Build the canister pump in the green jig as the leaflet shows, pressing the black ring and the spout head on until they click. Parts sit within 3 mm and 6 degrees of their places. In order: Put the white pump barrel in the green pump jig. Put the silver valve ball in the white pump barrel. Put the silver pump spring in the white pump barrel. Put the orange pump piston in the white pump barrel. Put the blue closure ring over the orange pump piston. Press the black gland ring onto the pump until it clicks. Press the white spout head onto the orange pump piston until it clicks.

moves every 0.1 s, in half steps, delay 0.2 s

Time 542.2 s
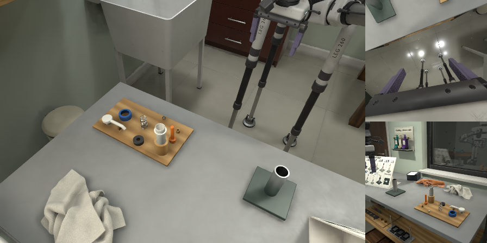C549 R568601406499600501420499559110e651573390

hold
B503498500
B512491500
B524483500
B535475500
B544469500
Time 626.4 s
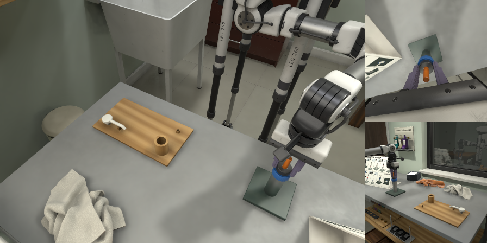C549 R566636327499600501419499559034e630588391

R500502500
R500504500
R500506500
hold
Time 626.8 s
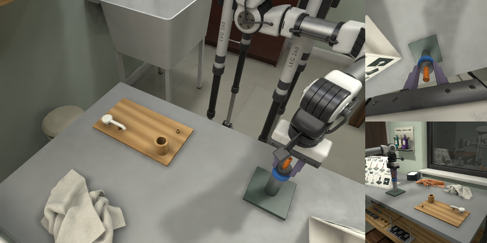C549 R566637327499600500419499559034e630588391

R500502500
hold
R500504500
hold
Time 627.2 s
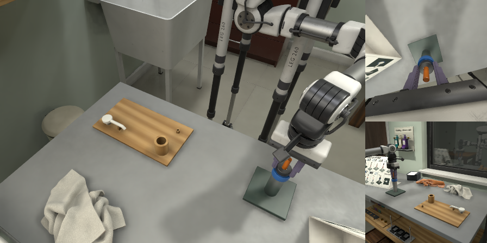C549 R566637327499600500419499559034e630589391

hold
R500504500500500500517
hold
hold
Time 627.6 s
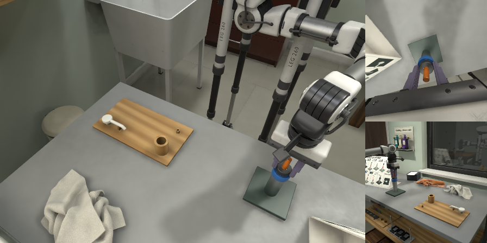C549 R566637327499600500419499559034e630589392

hold
hold
hold
hold
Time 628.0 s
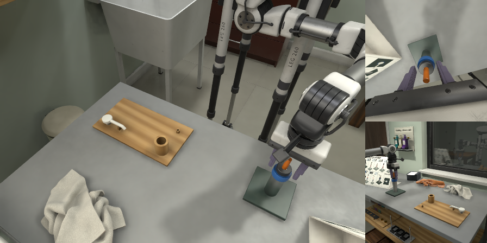C549 R566638327499600500419499559051e630589392

hold
R500494500
R500486500
R500474500
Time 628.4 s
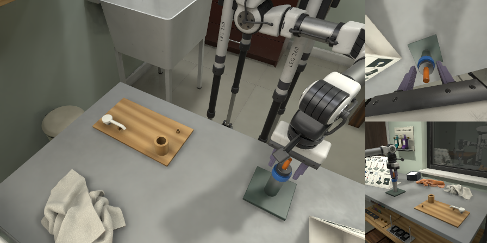C549 R566638327499600500419499559051e630589392

R500464500
R501452498
R499442497
R492428503
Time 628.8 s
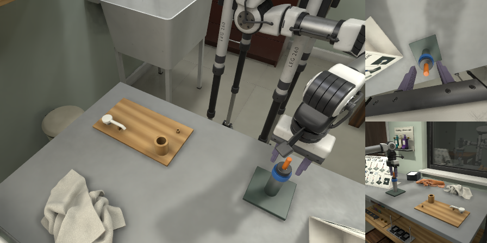C549 R566630327499600500419499559051e629585391

R479426512500498500500
R450448524500486500500
R420478539501474498500
R405502547500466500500
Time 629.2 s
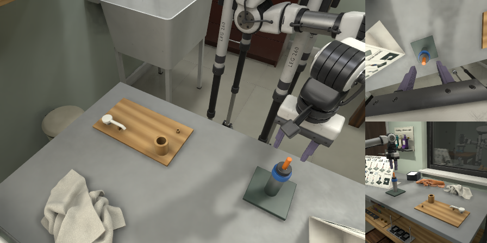C549 R563617328499600500418499557051e627579391

R400512548500464500500
R401518551502464501500
R403518550502466501500e454480471
R404516553502466501500
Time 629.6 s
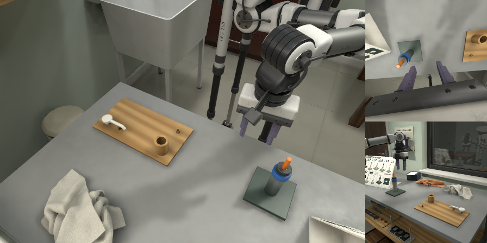C549 R541618339500600500406500533051e618574384

R406516554500464500500
R404516553499464502500
R403516552499464502500
R401516551502466501500
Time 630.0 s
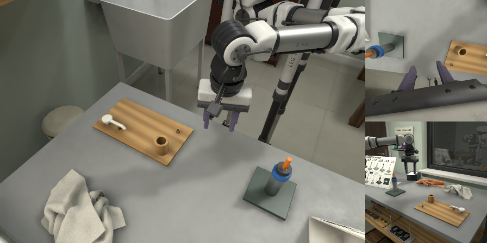C549 R524621348500600500401500511051e610571380

R399516550502466501500
R400516548499464502500
R401516551499464502500e415512469
R403516552500464500500e408520470
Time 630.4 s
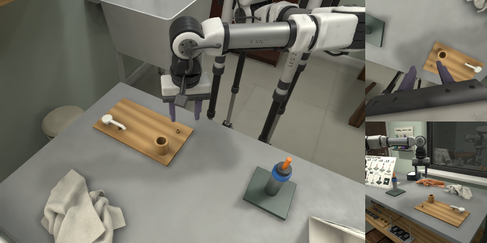C549 R503625359499600500401499486051e594567373

R402516549500466500500
R403514548499466502500
R404514548499464502500
R405514551500464500500
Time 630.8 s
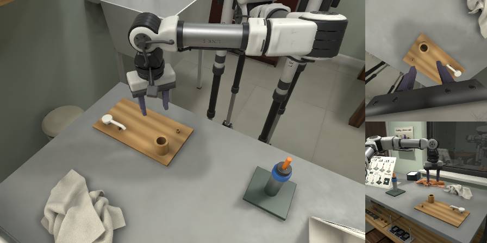C549 R480628371500600499409499458051e570568367

R403514550500466500500
R402514549499466502500
R403518548499464502500
R405526547501464503500
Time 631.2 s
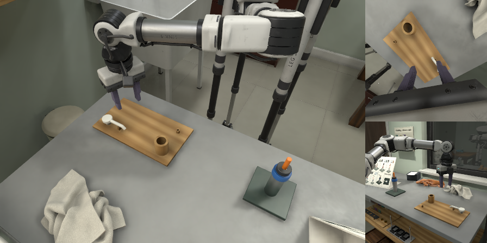C549 R462631380500600499421500439051e553568367

R412538546501466503500
R437556533499466502500
R464572518500468500500
R486574506500480500500
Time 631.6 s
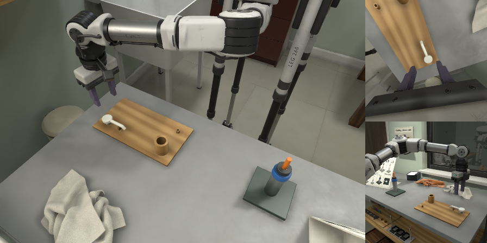C549 R443637390500600500439499421051e533570371

R495566502499492502500
R499554502
R502542501
R502528501
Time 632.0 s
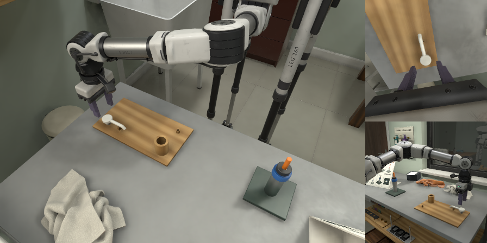C549 R440653391500600499450499414051e526578372

R500516500
R500508500
hold
hold
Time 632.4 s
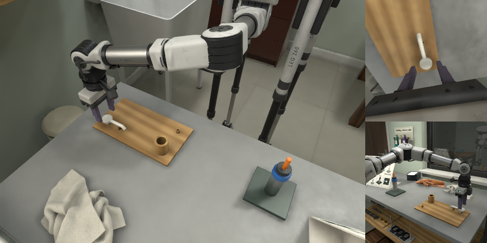C549 R440657391499600499449499414051e526580372

hold
R500502500500500500495
R499504502
R499510502
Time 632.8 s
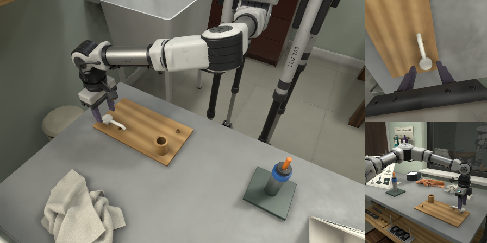C549 R440658391499600499449499414051e526580372

R499514502
R500520500
R500522500
R500520500
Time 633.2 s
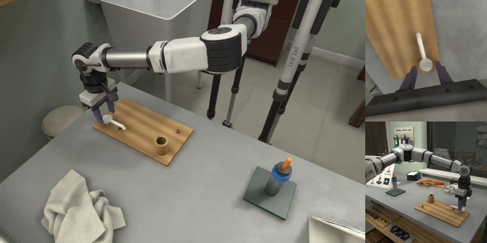C549 R440660391500600499449499414046e525581372

R499516502
R499512502
R502508501
hold
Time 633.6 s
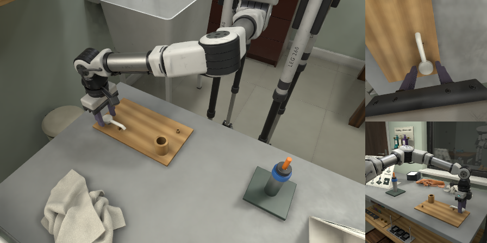C549 R440664392499600499449499414046e525583372

hold
hold
R500500500500500500460
R500500500500500500460
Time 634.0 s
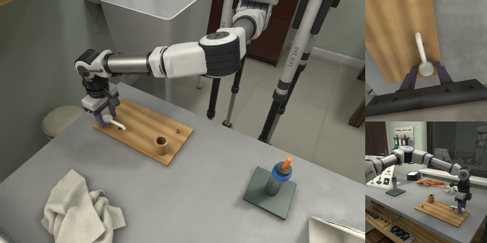C549 R440664392499600499449499414046e525583371

R500500500500500500460
hold
R500500500500500500464
hold
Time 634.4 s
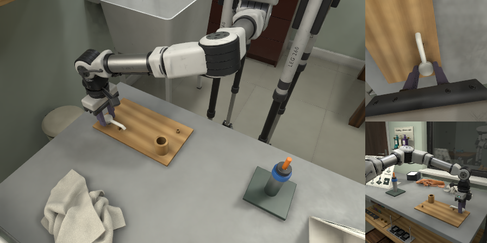C549 R440664392499600499449499414035e525583371

hold
hold
R500496500
R500490500
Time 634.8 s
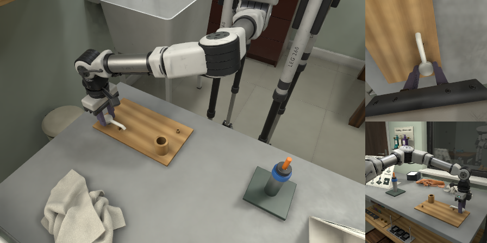C549 R440664392499600499449499414034e525583371

R500478500
R500470500
R500456500
R501446498
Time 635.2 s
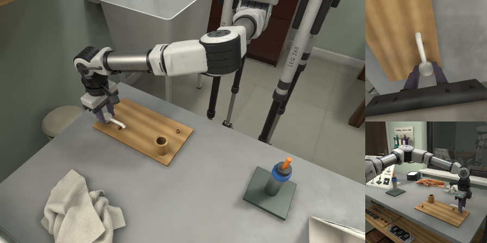C549 R440661392499600499449499414034e525582371

R506436496
R512430495
R527424487
R543422477
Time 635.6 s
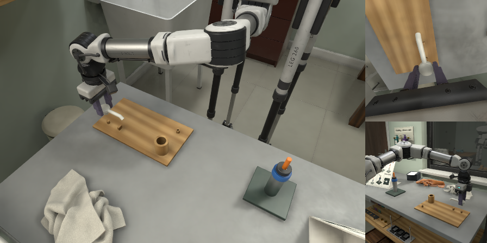C549 R441648391499600499449499414034e528575372

R564432465
R580446457e585492477
R588460452e593506475
R591470452
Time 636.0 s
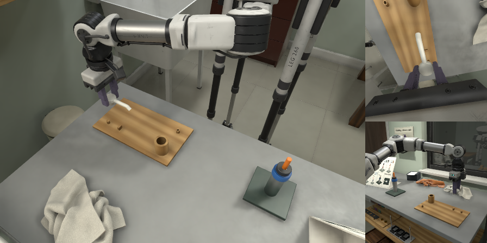C549 R451635386499600499449498414034e538568370

R594472455
R596472456
R597472454
R595472453
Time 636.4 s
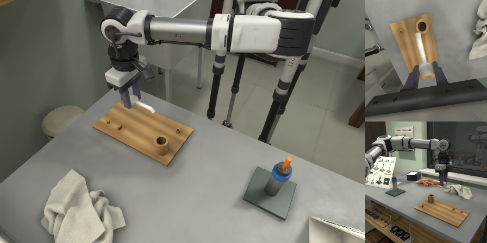C549 R471628376499600499449498414034e558568367

R596474456
R597474457
R598474455
R598472451
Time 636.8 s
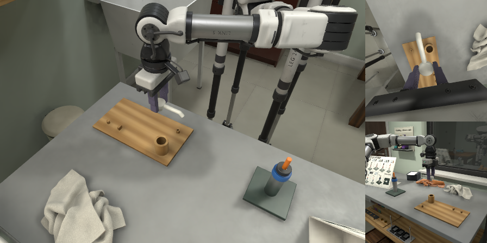C549 R491622367499600499449498414034e579566369

R595476449
R595480449
R595482449
R597482448
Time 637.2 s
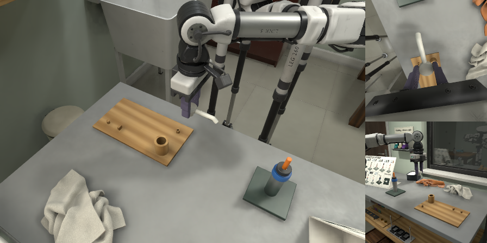C549 R514616355499600499449499414034e602567376

R597484448
R599488449e556496541
R597492448e549494540
R595496449e541502534
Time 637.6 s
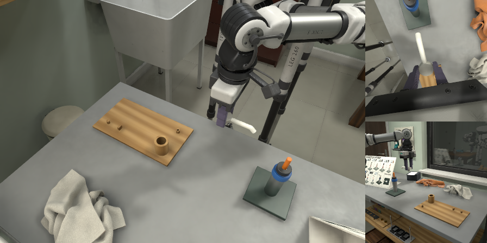C549 R535613345499600499449499414034e615568384

R590500449
R586502449
R579500454
R569502461
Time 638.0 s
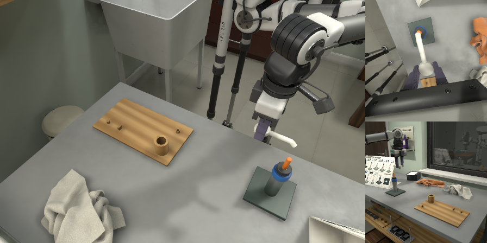C549 R554612334499600499449499414034e623570390

R554514469
R540526478
R521534488
R509532496
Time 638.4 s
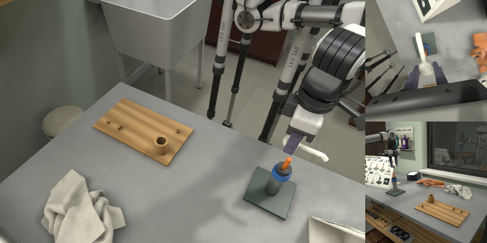C549 R565614328499600499449499414034e626572392

R501524498
R498516499
hold
hold
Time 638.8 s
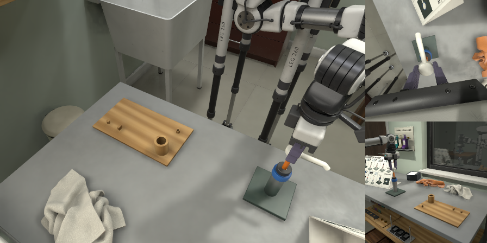C549 R567620327499600499449499414034e627575393

hold
hold
hold
hold
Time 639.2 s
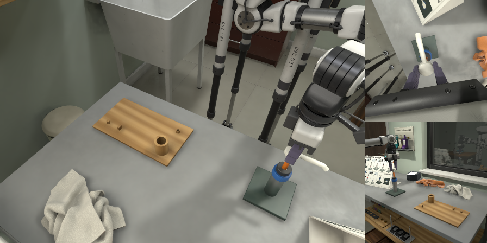C549 R567621327499600499449499414034e627576393

hold
hold
R502502501500498500500
R504504502
